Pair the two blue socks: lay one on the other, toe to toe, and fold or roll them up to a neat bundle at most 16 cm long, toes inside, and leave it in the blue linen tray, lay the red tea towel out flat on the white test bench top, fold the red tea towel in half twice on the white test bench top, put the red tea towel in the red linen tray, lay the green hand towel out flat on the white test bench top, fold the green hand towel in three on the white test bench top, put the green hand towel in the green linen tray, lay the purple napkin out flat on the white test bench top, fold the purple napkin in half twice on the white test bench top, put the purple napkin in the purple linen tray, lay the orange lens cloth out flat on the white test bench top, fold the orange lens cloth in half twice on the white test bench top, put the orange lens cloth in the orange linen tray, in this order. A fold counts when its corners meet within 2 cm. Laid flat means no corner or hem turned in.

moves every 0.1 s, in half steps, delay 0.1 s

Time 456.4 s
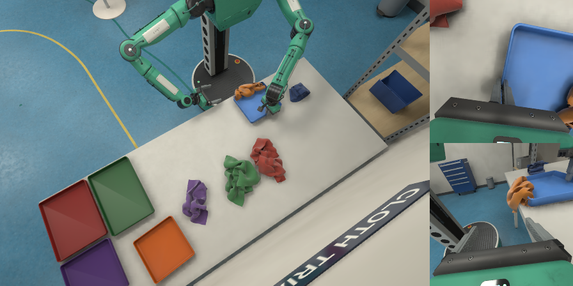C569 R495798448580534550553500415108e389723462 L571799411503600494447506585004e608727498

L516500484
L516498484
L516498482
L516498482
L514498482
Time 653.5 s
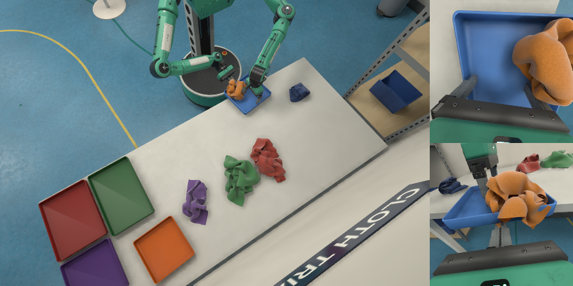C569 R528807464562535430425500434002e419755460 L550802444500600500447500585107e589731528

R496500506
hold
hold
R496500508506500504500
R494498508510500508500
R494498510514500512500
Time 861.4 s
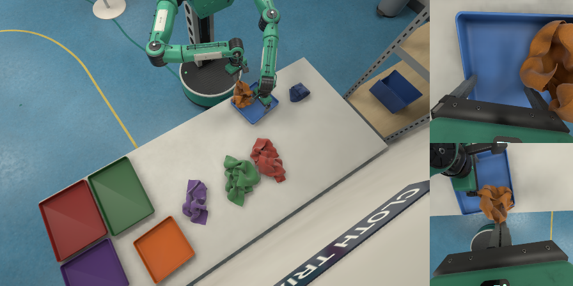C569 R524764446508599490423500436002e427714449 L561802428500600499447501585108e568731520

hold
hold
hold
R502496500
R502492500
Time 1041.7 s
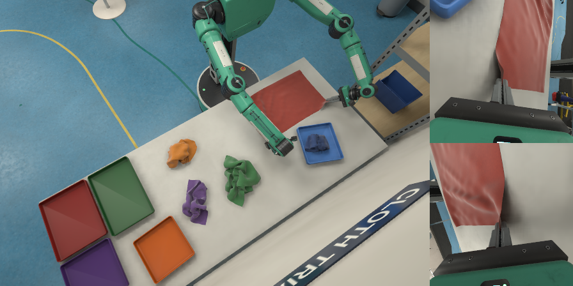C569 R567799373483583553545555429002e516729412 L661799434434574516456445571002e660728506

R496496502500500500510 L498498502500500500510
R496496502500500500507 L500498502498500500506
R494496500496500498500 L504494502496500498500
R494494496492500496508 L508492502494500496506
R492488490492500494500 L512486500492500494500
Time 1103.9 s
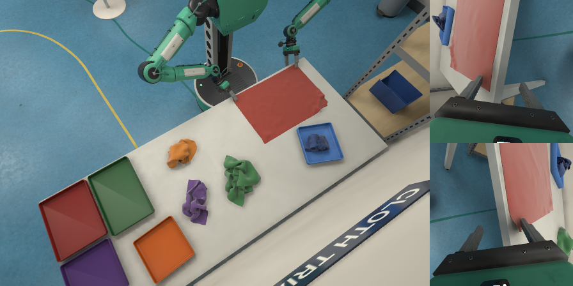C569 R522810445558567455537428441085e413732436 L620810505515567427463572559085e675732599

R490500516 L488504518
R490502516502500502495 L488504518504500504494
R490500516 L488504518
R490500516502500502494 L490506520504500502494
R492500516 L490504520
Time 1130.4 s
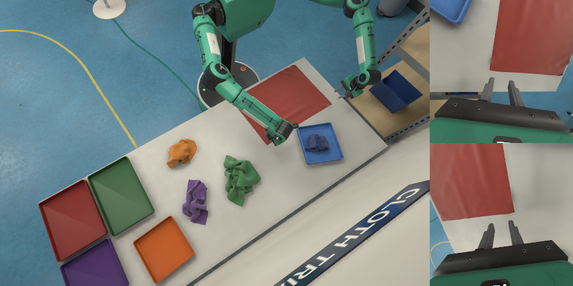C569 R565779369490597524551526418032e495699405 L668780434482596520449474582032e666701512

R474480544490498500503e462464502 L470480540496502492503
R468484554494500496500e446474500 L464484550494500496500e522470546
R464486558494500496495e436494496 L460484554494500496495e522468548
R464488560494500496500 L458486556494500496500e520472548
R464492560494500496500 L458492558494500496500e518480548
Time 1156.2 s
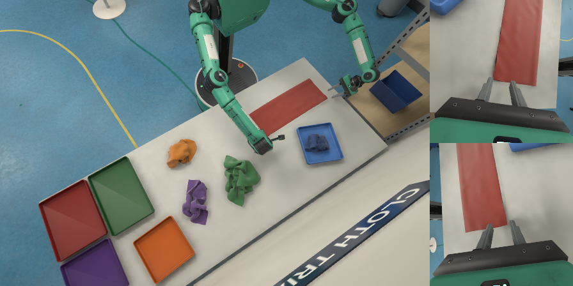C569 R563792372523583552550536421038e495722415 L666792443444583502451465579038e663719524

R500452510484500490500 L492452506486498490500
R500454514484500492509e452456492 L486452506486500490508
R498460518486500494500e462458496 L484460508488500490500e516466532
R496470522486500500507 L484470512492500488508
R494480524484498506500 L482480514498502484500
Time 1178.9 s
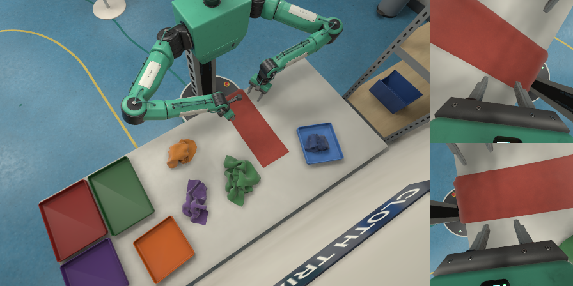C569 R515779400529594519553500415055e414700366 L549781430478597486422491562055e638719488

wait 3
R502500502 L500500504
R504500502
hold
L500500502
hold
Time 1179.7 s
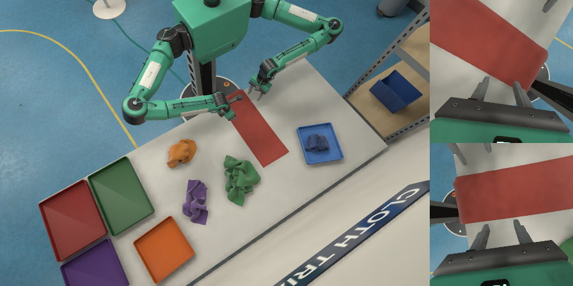C569 R516779400529594519553500415055e415700365 L549782431478597486422491562055e638719488

hold
B492498500
B478494500
B463491500
B453488499
B449487499
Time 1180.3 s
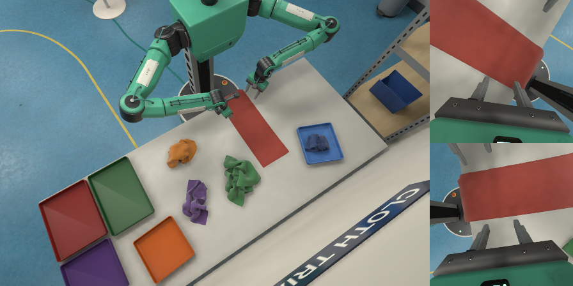C569 R508779408529594519553501415055e404700376 L541782438478597486422491562055e628719498

B453488499
B462490499
B477494500
hold
hold
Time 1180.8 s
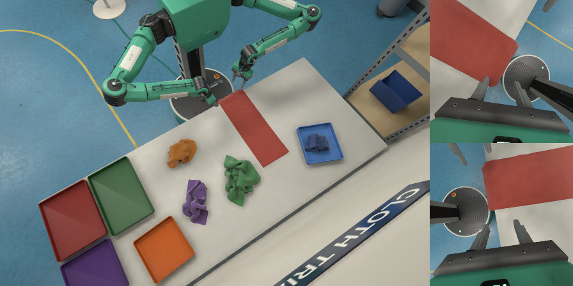C569 R492779422530594519553500415055e392700387 L525781452478597486422492562055e615719510

L504500500
hold
hold
hold
hold
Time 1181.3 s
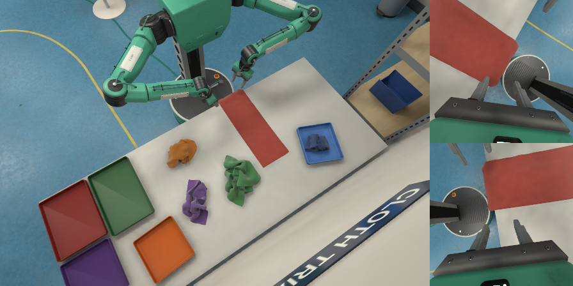C569 R493779422529594519553500415055e392700387 L526781452478597486422492562055e616719510

hold
hold
hold
R498506512498500498503 L500508510494504500503
R498516520496500494495 L502518518490508498495
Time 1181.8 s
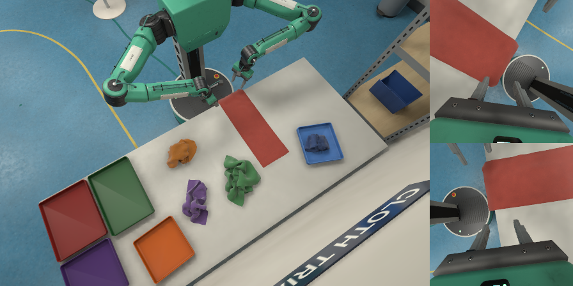C569 R493779422529594519553500415055e392700387 L526782452478597486422491562055e616719510

R496528532494500490500 L506528526484514498500
R494536540492498488496 L506534532478518498491
R494540546492498486500 L506538536476520496500
R496540544492500486497 L506538536476520496497
R496540544492500486500 L506538536476520498500
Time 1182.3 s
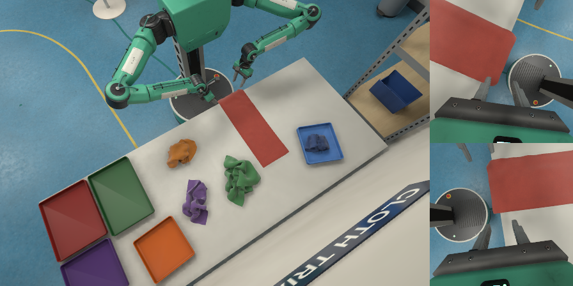C569 R492788431539591513553490416045e391709387 L528791459477593472433506574044e619726523

R494540544492498488497 L506538536476520498497
R492538542492498488500 L506534532476518496500
R494536536490500486500 L506530528476518496500
R496530530488500486500 L506524522476514492500
R498524524486498486500 L504520518476508490500
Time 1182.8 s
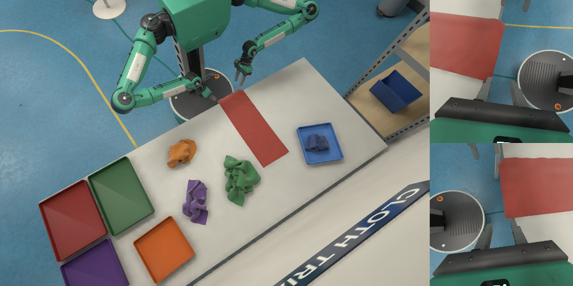C569 R491798441549587506552477418042e391724387 L530800467474586456447525581041e621734540

R498518516482498484500 L502512510476504486500
R500514510476500482505e494550512 L502508502474502484503
R500508502472500482500 L500502498474500484500
R502502500472500484500 L502502496474500484500e490532512
R502502496474500484500 L502500496472500484500e490532512
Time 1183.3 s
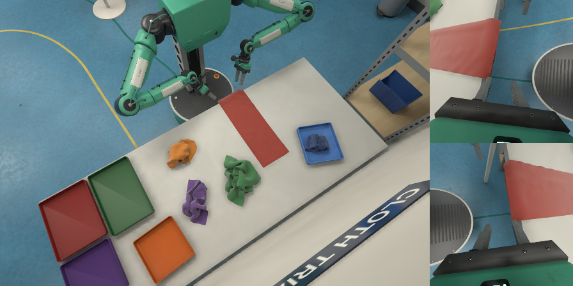C569 R491803444562578490547453425047e390737391 L530803468483577438454549574044e619743546

R502502496474500482500 L502500496472500484503e488534514
R502500496472502482500 L502502498474498484500e486534516
R502500498472502482505 L502502498474498482500
R502502496472500482500 L502502496474500482500
R502502496472500482503 L502502496474500484503
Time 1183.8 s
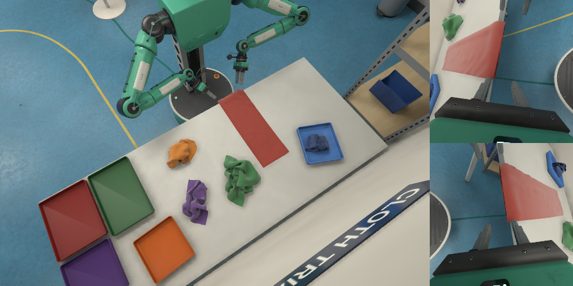C569 R492803443572565474539432438047e388746394 L531803467494563423462570560047e616750549

R502500496472500484500 L502500496474500484500
R502502498474500484500e502528512 L504500498472500484500
R502502496474500482500e502526512 L504500498472500484500
R504502496472500482503e502528514 L502502496474500484503
R502502496472500484500e502526514 L502500496474500484500
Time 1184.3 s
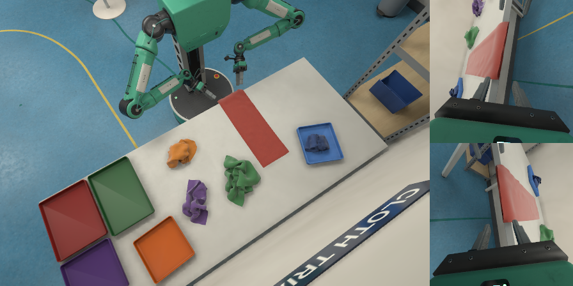C569 R493804442581542459525412460050e387756399 L532804466502540409476589539053e612759554

R502502496474500484500e504524512 L502502496474500484500
R510510494480500486500 L502512486482500488500
R520518490488500492500 L502518474490500492500
R534514478494500496500 L506512458e496508466
R542504472498500498504 L506504450498500500500e498502460
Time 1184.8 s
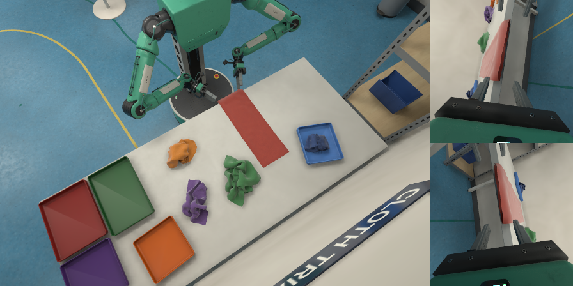C569 R495806440585525453515404476053e389761401 L533806462505525403485596524053e609763553

R540500474 L504498454
R528500482500500502497 L502498468
R514498494 L502496486
R504498500500500500500 L500498498
hold
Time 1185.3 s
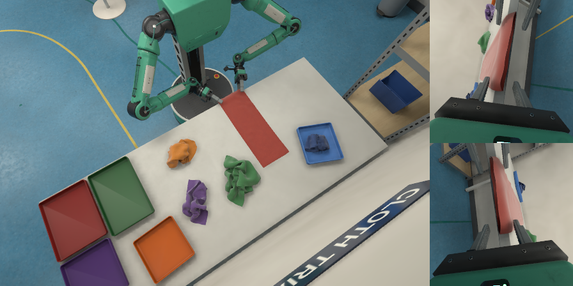C569 R504807434585524453515404477054e395761400 L534807452505524403485596523053e609764546

hold
R498498500
hold
L498498500
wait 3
R496496506500500500492 L496496508500500500493
R494492510500500500483 L492494512500500500484
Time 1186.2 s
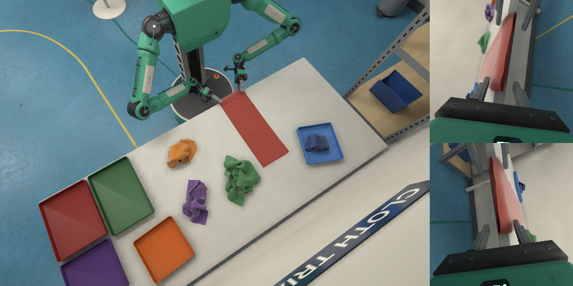C569 R504807434585524453515404477052e395761400 L534807452505524403485596523053e609764546

R494490512 L490492514
R494490512500500500489 L492490512500500500489
R494490510 L494490510
R494488508500500500490e502494496 L494490508500500500490
R496486504 L496488504
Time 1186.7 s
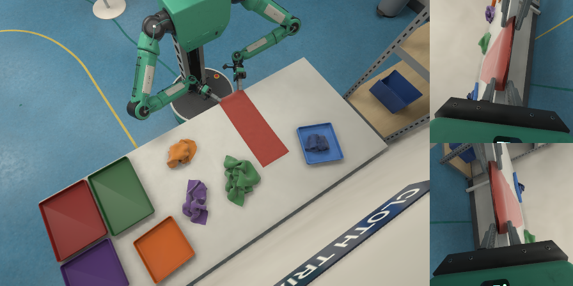C569 R502805436585524453515404477026e394761400 L532805455505524403485596523026e609764547

R498488504500500500492 L498490504500500500492
R498488502500500500493 L498488502
R498492502 L500490502
L500494500500500500503
hold
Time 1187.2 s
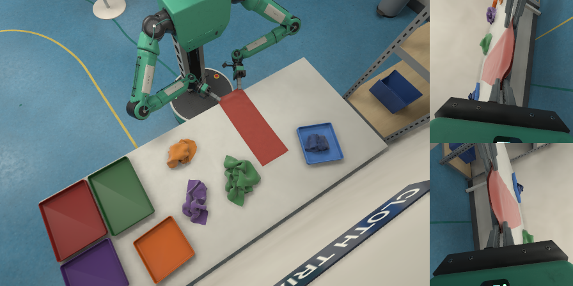C569 R502802437585525453515404477008e394760399 L532803456505524403485596523007e609764548

hold
R500498500500500500492 L498498502500500498490
hold
hold
hold
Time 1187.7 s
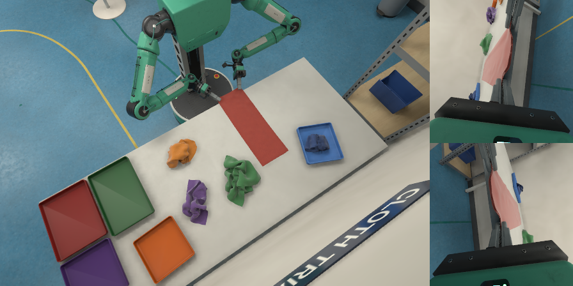C569 R502802437585524453515404477003e394760399 L532802456506524403486596523003e609764547

hold
R500498502 L500500502
R500496502 L500498502
hold
R500496500 L500496500
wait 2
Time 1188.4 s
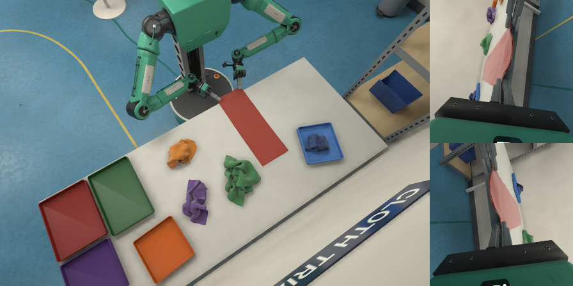C569 R502802437585525453515404477003e394760399 L532802455506524403486596524003e609763547

R498498502
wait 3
R504494492504500502500 L504496494504500504500
R512490482510500506500 L512490482510500508500e514478484
R518484470516500510500 L520484468516500510500e520464476
R524480460522500514500 L526480458522500512500e524454472
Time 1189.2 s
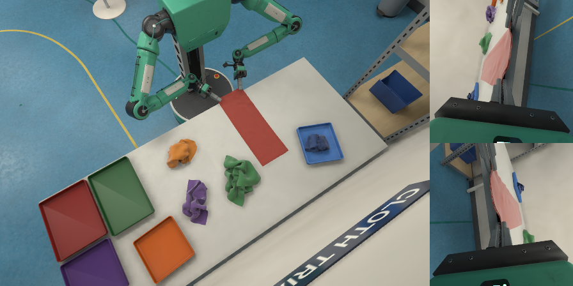C569 R503801435584530455519406471003e394756397 L533801454504530405482594529003e612759545

R534474442520502512500 L536474442518498512500e522450468
R540476436518502510500 L546468428514496510500
R526482456524500514500 L526480454522500514500
R516474470524500516500e510434474 L516474474524500516500
R510472480524500516500e512432476 L512472482524500516500
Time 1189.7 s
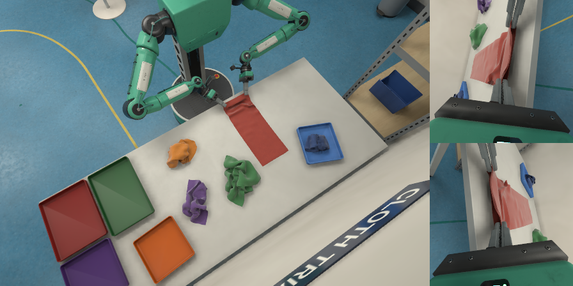C569 R511796422579550463530417452003e396740390 L541796441499549413471583547003e617746538

R510472482524500516500 L510474482524500514500
R510474482524500516500 L510474482524500514500
R510474482524500516500 L510474484524500516500
R510474484524500514500 L510474486524500516500
R510474486524500514500 L508472486524500514500
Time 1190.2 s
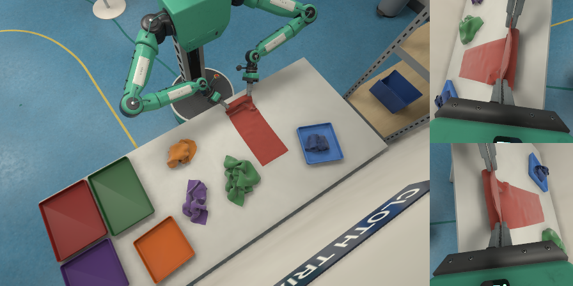C569 R513789418571565475540433437003e398726386 L544790437492565424461568562003e620734533

R508474484524500516500 L508474484526500514500
R508472484524500516500 L510474484526500514500e504436474
R508472484524500516500 L510472484524500516500e502438478
R510468486524500516500 L510468484524500516500
R510462486524500516500e522428500 L510462486524500516500
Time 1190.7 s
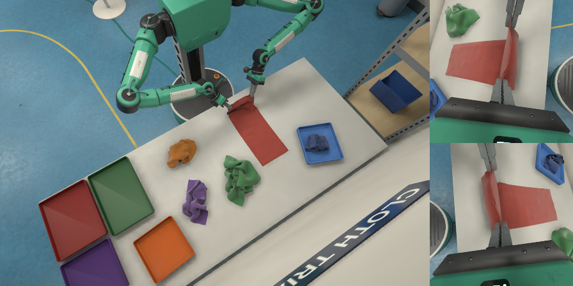C569 R516782413560579492548456424003e402706384 L547782432481579442452544576003e621715526

R508458484524500516500e520432504 L508456486524500514500
R508450484524500514500 L508450484524500514500
R508446486524500516500 L508446484524500516500
R508444486524500516500 L508444484524500516500
R508446486524500514500 L508448486524500514500
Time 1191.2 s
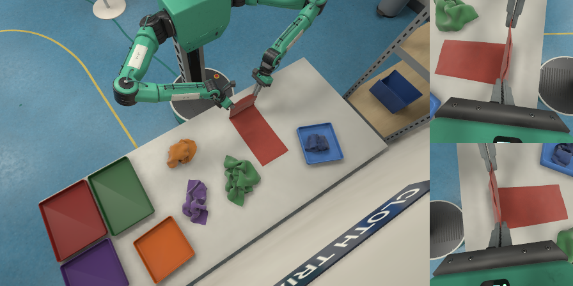C569 R519771408550586509552478417003e405694385 L549771427471586459448522582003e621707523

R508456488520500512500 L506454488520500512500e492480478
R504468494514500508500 L504466492514500510500
R502482500508500504500 L500482498
hold
R498498502 L498498502
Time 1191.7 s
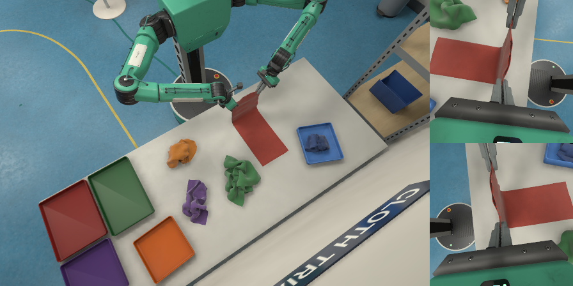C569 R521761405542588522553496415003e407693385 L551761424462588472447504585003e619703519

hold
L500498502502500500500
hold
hold
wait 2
B506500500
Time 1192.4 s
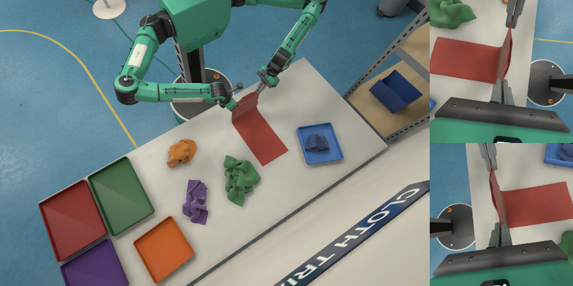C569 R521761405542588522553496415003e407693385 L551761424462588472447504585003e619703519

B516500500
B528499500
L502504494 B539499500
B546499499
B549500499
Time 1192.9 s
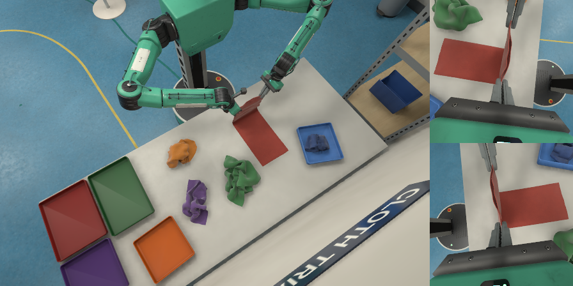C569 R526761396542588522553496415003e413693376 L556761415462588472447504585003e625703510

B547500500
B543499500
B535499500
B524500500
B511500500
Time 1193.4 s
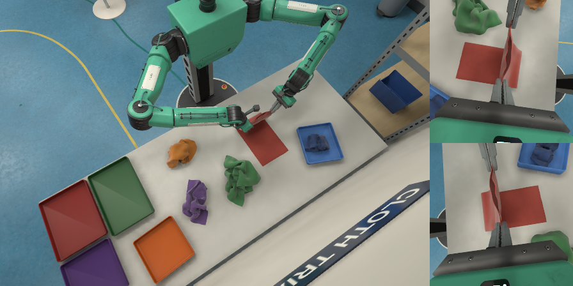C569 R539761374542588522553496415003e425692354 L569761393462588473447503585003e638703488

hold
hold
hold
hold
hold
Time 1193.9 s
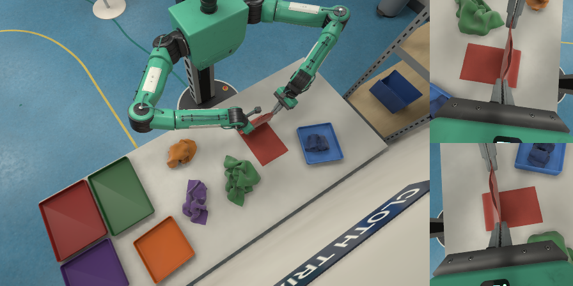C569 R540760374542588522553496415003e426693354 L570761393462588472447504585003e638703487

hold
hold
hold
hold
hold
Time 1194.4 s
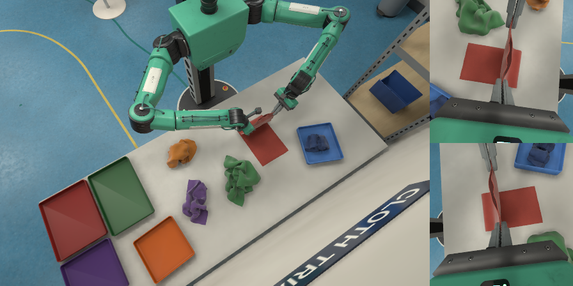C569 R540761374542588522553496415003e426693354 L570761392462588472447504585003e638703487

hold
hold
hold
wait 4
R504502496504500502500 L502502494504500502500
R508506486508500504500 L508508486508500504500
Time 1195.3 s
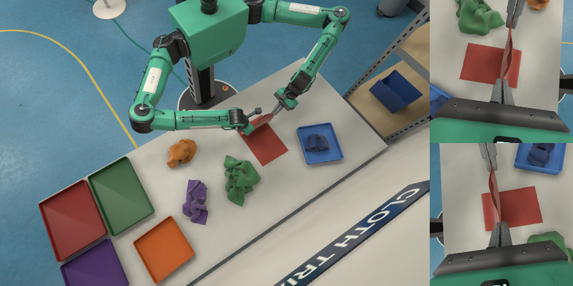C569 R540761373542588522553496415003e426693354 L570761392462588473447503585003e638703487

R514514476512500508500 L514514476512500508500
R518518468516500510500 L518518470514500510500
R520518466516500510500 L520520468516500510500
R520518466516500510500 L520518468516500510500
R520518468516500510500e550524496 L520518470516500510500
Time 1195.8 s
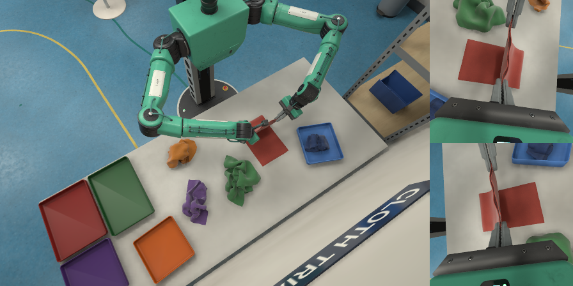C569 R544765366535588534553511416003e433698352 L575766385455588484447488584003e636707480

R520518470516500510500e552524498 L520518468516498510500
R520518468516500510500e552526500 L520520468518498512500e476522452
R520522470518500510500 L520520468516500510500e474520452
R518522470516500510500 L518522468514500508500e472522452
R516526472512500510500 L516526472512500508500e472524454
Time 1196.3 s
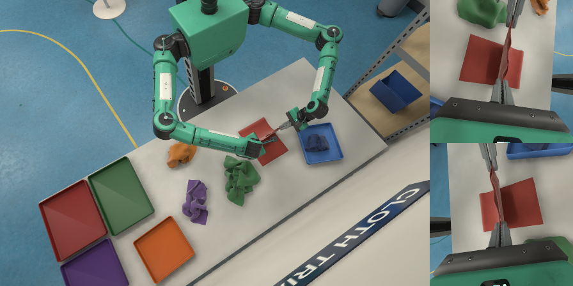C569 R551772356525583549551531420003e448706352 L581772375446584498449469581003e630713467

R516528474508502506500 L516530474510500506500
R516532474506502504500 L518532474506500502500
R514532476504500502500 L516532476504500502500
R514536478504500504500 L514536478504500502500
R514536476504500504500 L514536478504498502500
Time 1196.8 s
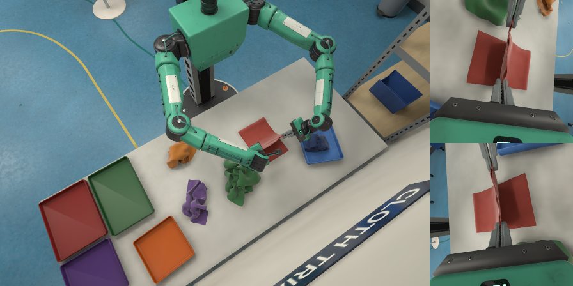C569 R555781348522581554549539422003e458715353 L585781367442582504451462578003e623720458

R514536476 L514538478504498502500
R514538478504500502500 L514538478504500502500
R514538478e558532520 L514538478504500502500
R512540480502500502500 L514540480
R510538484 L510540486
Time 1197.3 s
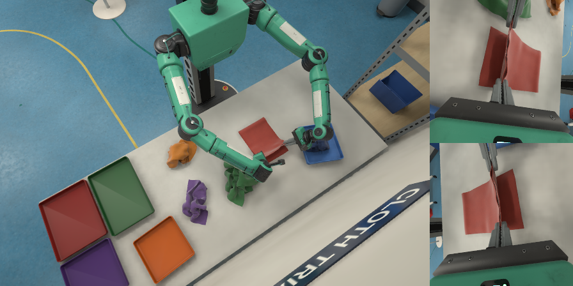C569 R559790342520580557549542424003e468721356 L589791361440580506451458577003e616726451

R506534490 L506534490
R504524494 L504522494
R500510498 L502510498
R498502502
hold
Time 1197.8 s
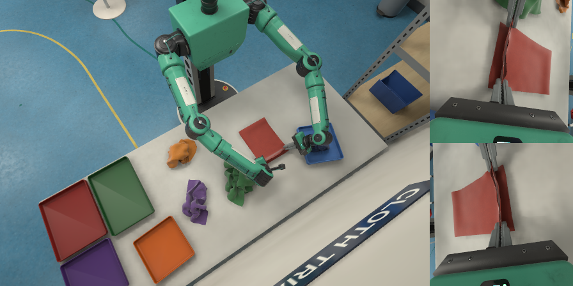C569 R561797340520580557549542423003e475727360 L591798359441580506451458577003e610731446

hold
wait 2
R496498500500500500514 L500498502500500500515
R494496496500500500519 L504498502500500500519
R494496494498500500500 L506496502
R496494494496500498500 L508492502498500498503
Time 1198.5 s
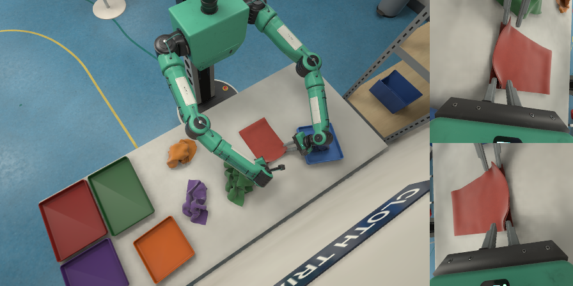C569 R560797339520580556548542423022e475727360 L592798359440580506451458577022e610731446

R494488490494500496500 L512488500494500496500
R492482484492500496506 L520482500490500494505
R492476478488500492500 L524470498486500490500e520476512
R492468476486500490500 L526460498482500488506e528468520
R494458486484500490500 L512450500482500488500e532466526
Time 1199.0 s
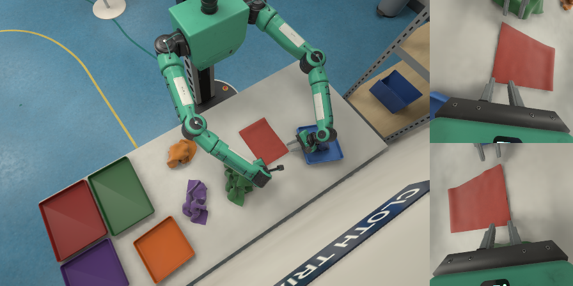C569 R559793334524583550550534420028e471724358 L597793358445584499449468580036e614727449

R498454500484500490500e468462486 L494446504482500490506e534466530
R500450510484500490500 L484446508484500488500
R500450514486500492504 L482452512488498488507
R494458522486500496500 L476466520498492486500
R488468528486500500505 L472478526504488484507
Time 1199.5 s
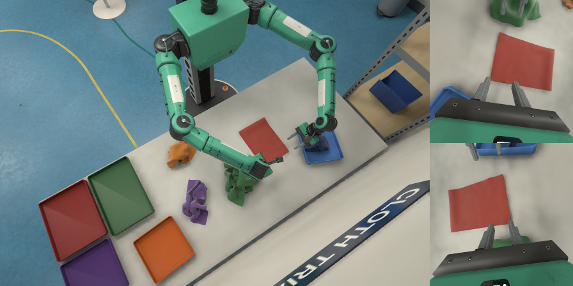C569 R559782335531587538552518417032e460714354 L595780359455588487445485582049e624717458

R482478534484500504500 L470484530508486482500
R478484540484498508505e484460498 L470486534510486482507
R476486542486498510500e488460500 L470486534508486482500
R474486542486498510505e490462502 L470486534508486482507
R474488542484498510500 L470488532510486482500e492462494
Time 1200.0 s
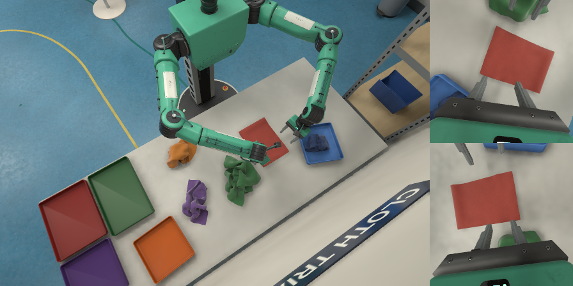C569 R553777345525594524553508415047e451701353 L586776368474596489432490572070e627705462

R474486542484500510505 L468488532510486482507e488458490
R474484542484500510500 L468484532508486482500
R474488542486498510500 L470488532508488482503
R482488534488498508500 L476488524508490486500
R486492524492498506500 L482492520506492490500
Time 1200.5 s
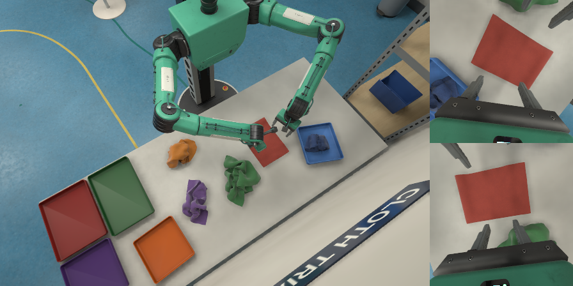C569 R547774355517598512553501415052e449691354 L579774375490599493423496564080e624696461

R492496514
R496498506498500502505
L498498502
R500496502500500500497 L498498502
hold
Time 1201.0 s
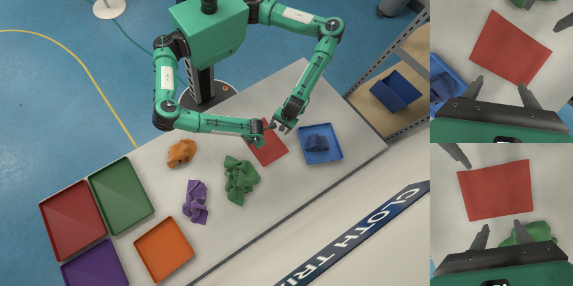C569 R546773357515599509553500415055e449688354 L577773377493600495421497561080e623693460

hold
hold
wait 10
R488498502502500498500 L494500504500492500505
R474496504502500496500 L486504508502484498500
R456492504502500494500 L478508510502478498500e490494488
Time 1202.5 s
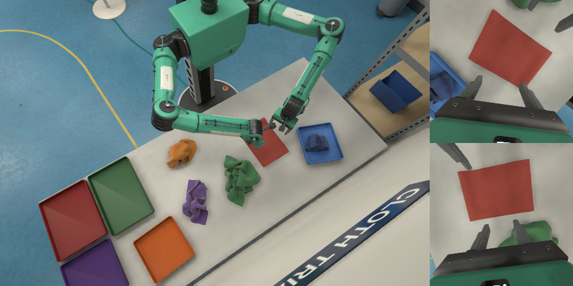C569 R544773357515598510553500415054e448689354 L577774377493600495419497558085e623693459

R444490504504500494500 L474512512502472498503e488494486
R438490506506500494500 L472514514502468498500e488498486
R440490506506500492500 L474514514502466498503e488500486
R440488506504500492500e428504504 L474514514502468500500e488500486
R440488506504500492500e430502508 L472512512502468500504
